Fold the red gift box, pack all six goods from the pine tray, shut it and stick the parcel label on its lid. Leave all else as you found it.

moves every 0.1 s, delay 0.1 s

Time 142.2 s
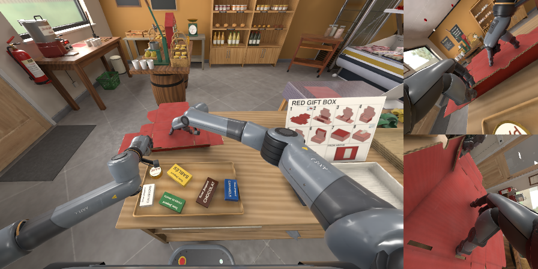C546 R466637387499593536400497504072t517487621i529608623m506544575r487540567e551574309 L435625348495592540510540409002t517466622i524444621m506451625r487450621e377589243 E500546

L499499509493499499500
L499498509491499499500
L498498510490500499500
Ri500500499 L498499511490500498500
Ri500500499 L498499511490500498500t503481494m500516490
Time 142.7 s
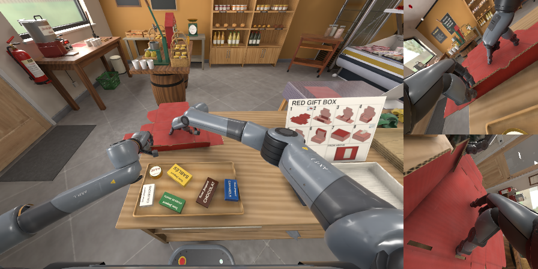C546 R466637387499593536400497504072t517487621i529608623m506544575r487540567e551574309 L435624351496597525510526404002t517466622i524444621m506451625r487450621e376587249 E500546

L498499510490500499500
L498500510491499499500
Ri500500499 L499500510492499499500
Ri500500499 L499500509493500499500
Ri500500499 L500500507495500499500
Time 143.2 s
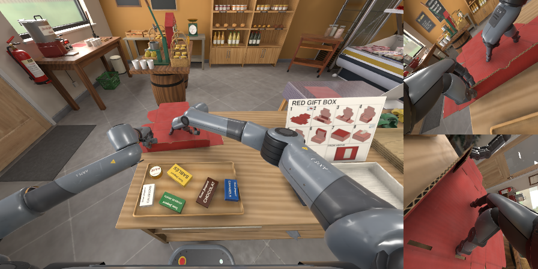C546 R466637387499593536400497504072t517487621i529607623m506544575r487540567e551574309 L434624355499600509511509401002t517466623i524444621m506451625r487450621e377584258 E500546

Ri500500499 L500500505
hold
hold
Rt502505501
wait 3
L500500505498499500500
L500501507496499500500
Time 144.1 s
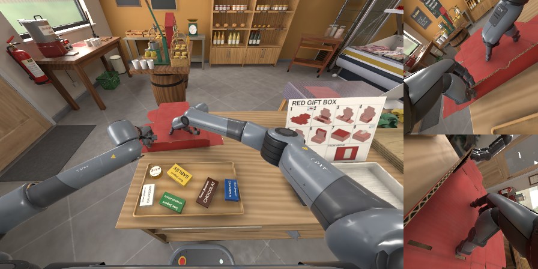C546 R466637387499593536400497504072t517487621i529607623m506544575r487540567e551574309 L434624355499600505511505401002t516466623i524444621m506451625r487450621e378584260 E500546

L499501509494500499500
L499502510493500499500
L499502510493499499500
L500502509493500499500e503496513
L500502508495500500500
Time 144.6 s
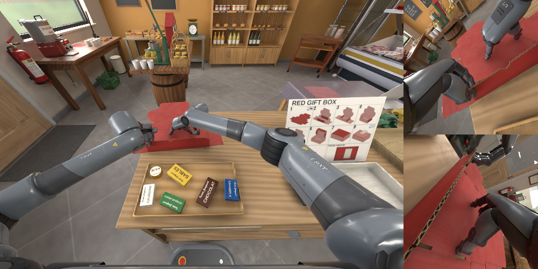C546 R466636387499593536400497505072t517487621i529607623m506544575r487540567e551574309 L434624358501600492511492401002t516466623i524444621m506451625r487450621e380582267 E500546

Rt502505501 L500502507496499500500
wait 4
Lt505481493i500501500m500517489r500501500
Ri500501499
hold
hold
hold
L500501505498500500500
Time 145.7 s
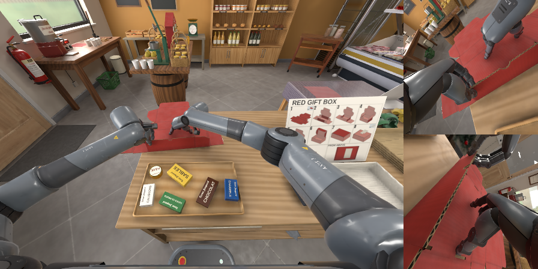C546 R466636387499593536400497505072t517487621i529608623m506544575r487540567e551574309 L434624359501599489511489401002t517466623i524445621m506451625r487451621e381582268 E500546

Ri500500499 L500502507496500499500
L500502509495499499500
L499503510494499499500
L499503510494500499500
L500504509494500500500
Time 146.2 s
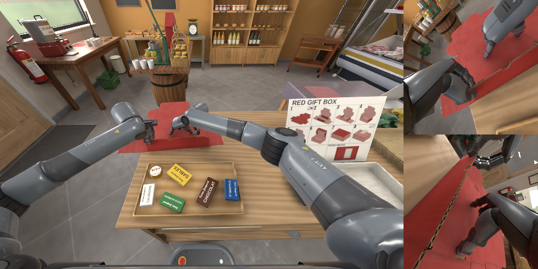C546 R466636387499593536400497505072t517487621i529607623m506544575r487540567e551574309 L433624361503598480511480403003t517468623i524445621m506452625r487451621e383581273 E500546

L500504508495499500500t504478493m500514491
R500514500t502505501 L500503507497499500500
Lt504476492
hold
hold
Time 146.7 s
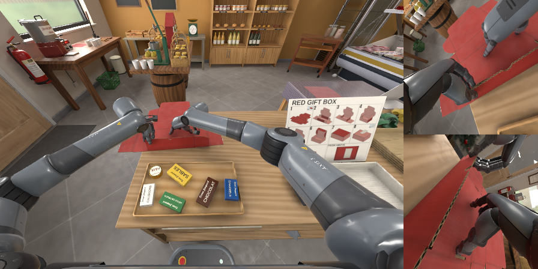C546 R466636388499593536400497505072t517487621i529607623m506544575r487540567e551574310 L433624362503597474511474404004t517469624i524445621m506453624r487451621e384581276 E500546

hold
hold
hold
hold
hold
Lm500513492
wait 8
L501502502503500500500m500512492
L501501499508500501500
Ri500501499 L502500495512499501500
L503500491514499502500m500515491
L503500490515499502500t504479492m500516490
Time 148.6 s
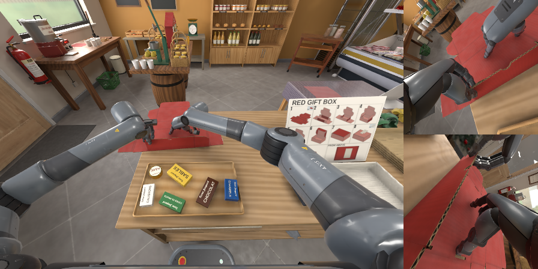C546 R466636387499593536400497505072t517487621i529607623m506544575r487540567e551574309 L433623360501599487511487401002t517466623i524445621m506451625r487451621e380582268 E500546

L503500490515500501500
L503501490514500501500
Rt503505501 L503501491513500501500
L503501493510500501500
R501514500 L503501495507499501500
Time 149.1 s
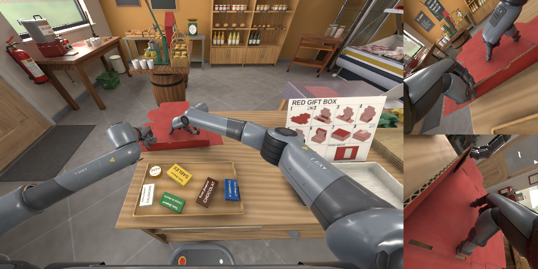C546 R466636387499593536400497505072t517487621i529607623m506544575r487540567e551574309 L434623354498599512511512401002t517466623i524445621m506451625r487451621e377583257 E500546

L502501498504499500500
hold
R501513500 L501500502500500500500
hold
hold
hold
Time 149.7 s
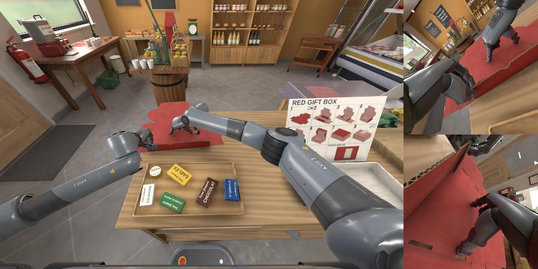C546 R466636387499593536400497504072t517487621i529608623m506544575r487540567e551574309 L435623353497598519511519402002t517466623i524445621m506451625r487451621e376584254 E500546

Ri500500499
Lt502488496m500510494
L500499503t500498499m500502499
L500498503t500501500i500499500m500499500r500499500
L500497503t500501500i500498500m500498500r500498500e499495502
L499494502t501500500i500497501m500498500r500497500
L497489501t501500499i500497500m500498499r500497500
L496484500t500504499i501489502m500490499r499490500
